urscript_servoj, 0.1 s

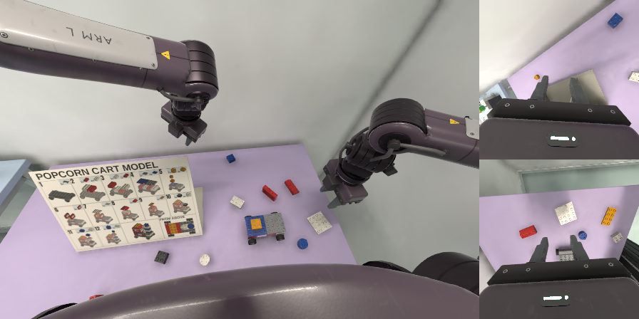R joints 127 79 -129 135 -83 2 53, 325 -302 172, 0 0 -100, -100 -2 0, 44. L joints 130 10 -127 100 -74 12 -45, 534 124 268, 32 33 -89, -50 -73 -46, 43. Torso joints 717. Base. Camera 129 -11 660, 60 -7 -80, -12 -99 0
servoj([2.2081, 1.3736, -2.2577, 2.3641, -1.4450, 0.0389, 0.9306]) # right
rq_move(153) # right
servoj([2.2643, 0.1692, -2.2163, 1.7436, -1.2893, 0.2143, -0.7892]) # left
rq_move(156) # left
set_torso([0.717])
set_base([0.000, 0.000, 0.0000])

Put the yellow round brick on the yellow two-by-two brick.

servoj([2.2070, 1.3748, -2.2591, 2.3619, -1.4439, 0.0370, 0.9274]) # right
servoj([2.3668, 0.2397, -2.2827, 1.8486, -1.2831, 0.1847, -0.6698]) # left
set_base([0.000, 0.000, -0.0001])
